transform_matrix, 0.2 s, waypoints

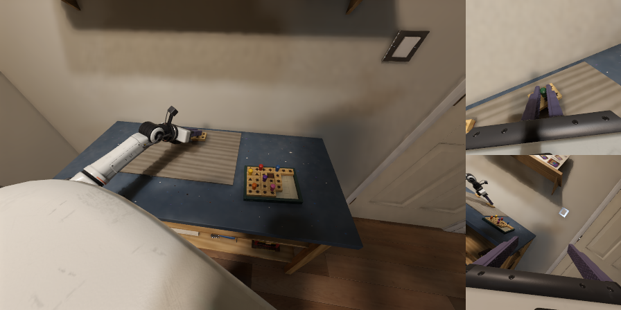R 314 -398 244, 81 58 -7, 56 -72 40, 128. L 571 523 46, 83 7 -56, 9 -100 0, 16. Base. Head 33 46. Camera 138 44 525, 59 38 -71, 54 -84 0
right matrix: -0.185 0.558 0.809 0.314 0.366 -0.725 0.584 -0.398 0.912 0.404 -0.070 0.244; gripper: 0.128
left matrix: 0.555 0.088 0.827 0.571 0.052 -0.996 0.071 0.523 0.830 0.004 -0.558 0.046; gripper: 0.016
base: 0.000 0.000 0.000
head: 0.570 0.795

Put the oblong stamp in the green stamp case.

right matrix: -0.185 0.557 0.810 0.314 0.366 -0.726 0.582 -0.398 0.912 0.404 -0.070 0.244
left matrix: 0.555 0.089 0.827 0.571 0.052 -0.996 0.072 0.523 0.830 0.004 -0.558 0.066; gripper: 0.000
